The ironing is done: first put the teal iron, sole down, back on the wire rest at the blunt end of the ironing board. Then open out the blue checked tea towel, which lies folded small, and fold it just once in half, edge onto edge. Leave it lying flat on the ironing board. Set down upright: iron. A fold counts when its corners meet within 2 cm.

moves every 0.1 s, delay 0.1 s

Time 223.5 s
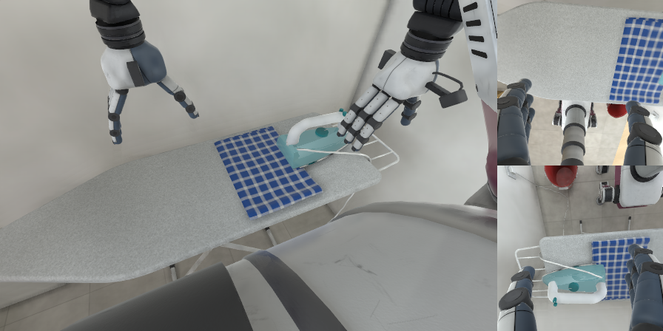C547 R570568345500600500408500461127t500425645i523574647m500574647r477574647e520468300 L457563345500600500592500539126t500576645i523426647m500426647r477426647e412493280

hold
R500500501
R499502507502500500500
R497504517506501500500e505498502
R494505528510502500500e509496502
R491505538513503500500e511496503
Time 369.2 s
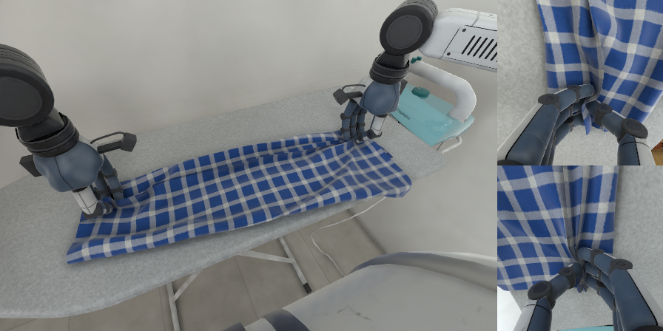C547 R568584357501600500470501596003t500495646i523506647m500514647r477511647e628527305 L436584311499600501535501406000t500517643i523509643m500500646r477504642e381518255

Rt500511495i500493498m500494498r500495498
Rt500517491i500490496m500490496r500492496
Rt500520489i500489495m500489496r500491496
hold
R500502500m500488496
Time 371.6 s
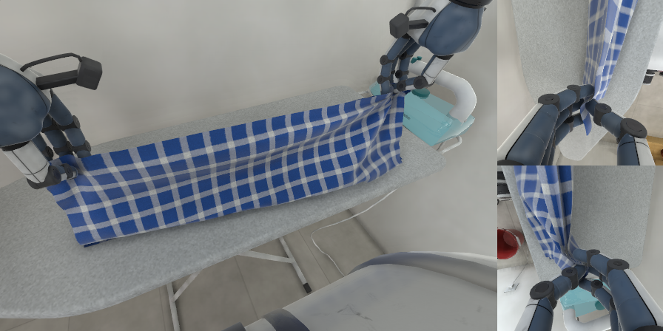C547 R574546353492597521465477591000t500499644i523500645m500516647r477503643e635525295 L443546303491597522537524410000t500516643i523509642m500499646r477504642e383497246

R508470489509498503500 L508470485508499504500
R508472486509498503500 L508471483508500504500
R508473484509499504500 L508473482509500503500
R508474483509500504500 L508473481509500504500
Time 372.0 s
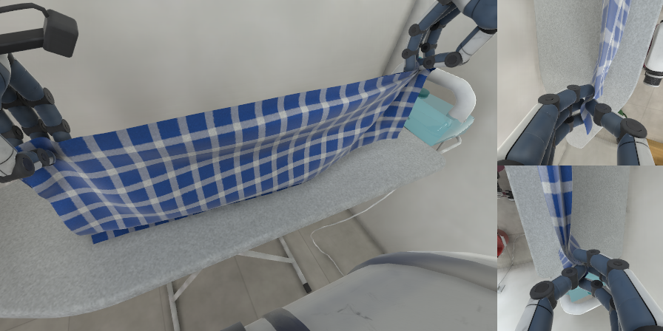C547 R577535349486594532464465586000t500499644i523500645m500516647r477503643e637526291 L446535298486594533536535414000t500516643i523509642m500499647r477504642e384490242

R508475483509500504500 L508475481509500504500
R507479484507500503500 L507478483508500503500
R505483488506500502500 L506483487506500503500
R502490493 L503490493503500502500
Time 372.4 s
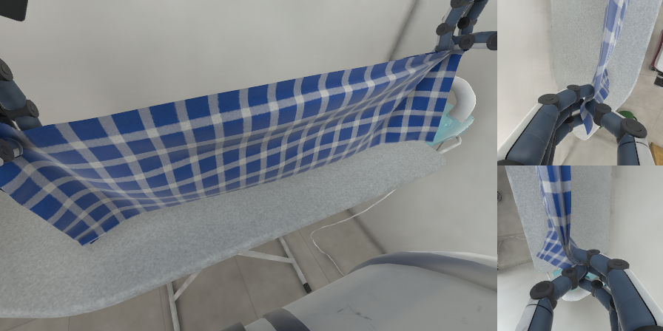C547 R580524342481588544466452581000t500499644i523500645m500516648r477503643e639529287 L449524291481587545534549419000t500516643i523509642m500499647r477504642e386483236

R501497498501500501500
hold
hold
hold
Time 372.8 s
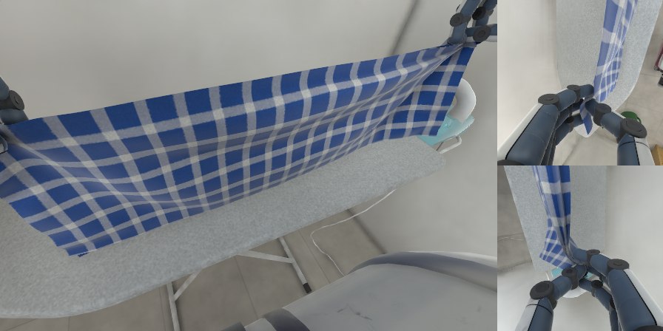C547 R581522340480586547467449579000t500499644i523500645m500516648r477503643e640530286 L450522289480586547533552421000t500516643i523509642m500499647r477504642e387481234

hold
hold
hold
hold
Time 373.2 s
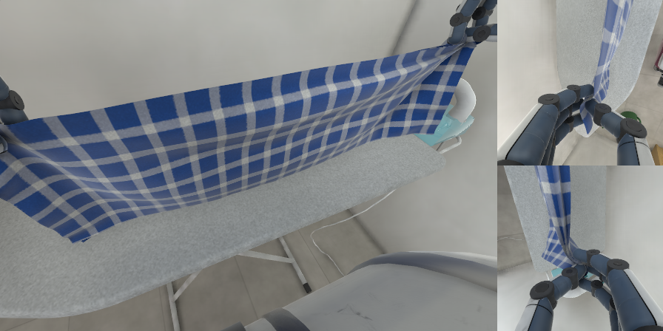C547 R581522340480586547467449579000t500499644i523500645m500516648r477503643e640530286 L450522289480586547533551421000t500516643i523509642m500499647r477504642e387481234

R500510500498500499500 L500510500499500499500
R499520500497500498500 L500520501497500498500
R498527502496500498500 L499527503496500498500
R497529505495500498500 L498530506495500498500
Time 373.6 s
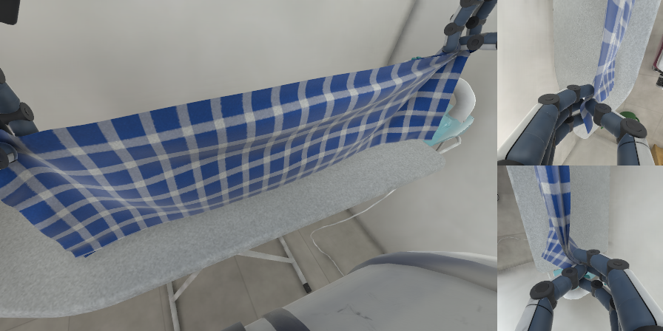C547 R580526340481587545466451581000t500499644i523500645m500516648r477503643e640531285 L450526289481587546533550420000t500516643i523509642m500499647r477504642e387482236

R495530512494500498500 L495530512494500498500e493520515
R492530519494500498500 L492529520494500497500e495521516
R490528525494500497500e498498504 L490528526493500497500e494521514
R489526526494500497500 L489526527494500497500e495519512
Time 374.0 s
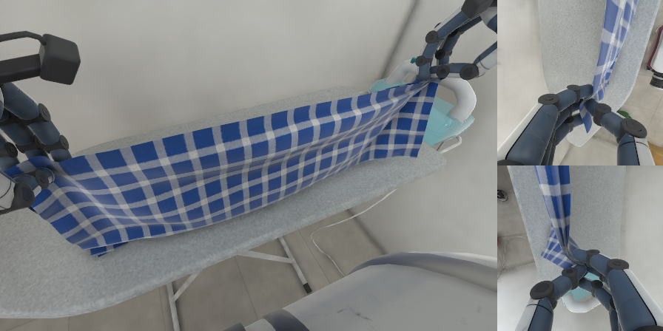C547 R578538344484591538465459584000t500499644i523499644m500517648r477503643e640532285 L448538294484591538535542416000t500516643i523509642m500499647r477504642e384489241

R488525527493500497500 L489525527494500497500e496520513
R488526529493500497500 L487526528494500498500
R489525528494500498500 L487525529494500498500
R489524526495500498500 L489524527494500497500
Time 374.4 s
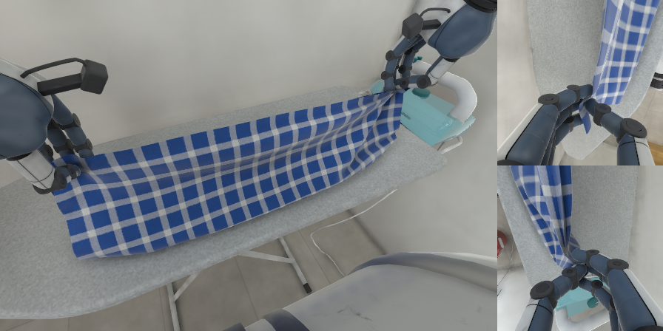C547 R574549356488595528464470588000t500500644i523499644m500517648r477503643e636527293 L444549305487595529537532413000t500516643i523509642m500499647r477504642e383497246

R489523527495500498500 L489523527495500497500
R488523528495500498500 L488523528495500498500
R489522527495500498500e481495524 L488522527495500498500
R489521526495500498500e480497524 L489521526495501498500
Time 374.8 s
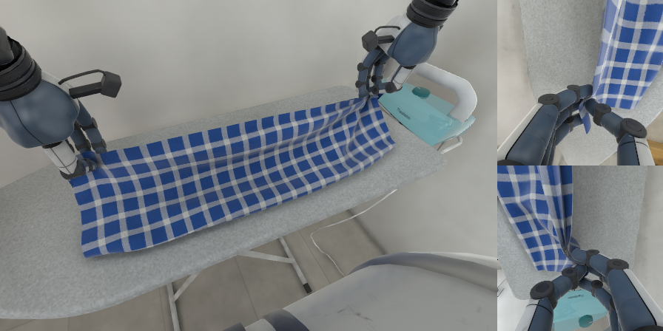C547 R569559367491598519463479590000t500500644i523499644m500517648r477503643e630523302 L439559316491597520538522410000t500516643i523509642m500499647r477504642e384504252

R489521526495500498500 L489521526495500498500
R489520526496500498500 L489520526495500498500
R490520525496500497500 L490520525496500498500
R490519524496500498500 L490519525496500498500
